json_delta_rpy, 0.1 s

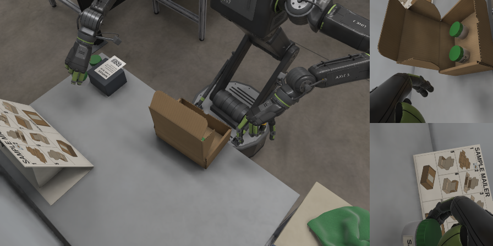R 683 -264 935, 30 -36 -88, 76 65 -1, 45, tips 15 12 124, 24 74 126, 6 71 125, -10 41 57, -22 41 52. L 428 383 957, 32 34 -88, -74 67 -1, 83, tips 15 3 124, 24 -96 125, 7 -95 126, -10 -40 66, -21 -39 59. Base. Camera 904 573 1801, -35 -39 -85, -72 70 -2

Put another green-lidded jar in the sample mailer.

{"right": {"position": {"x": -13.6, "y": 17.3, "z": -0.1}, "rotation": {"roll": -0.2, "pitch": -0.4, "yaw": 1.1}, "grip": 0.32}}
